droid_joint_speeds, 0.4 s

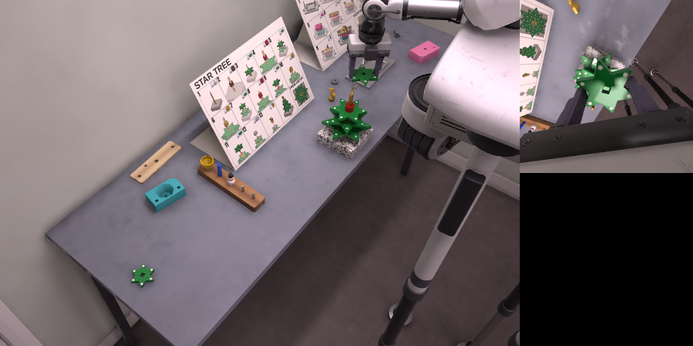R joints 111 108 -83 127 -72 84 71, 505 -263 1032, 0 0 -100, -81 -58 0, 62. Torso joints 684. Base. Camera 113 850 1948, 36 -53 -77, -83 -56 -1

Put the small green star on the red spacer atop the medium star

[-0.13, -0.02, 0.20, 0.20, 0.08, 0.08, 0.74, 0.52, 0.000, 0.000, 0.000, 0.000]
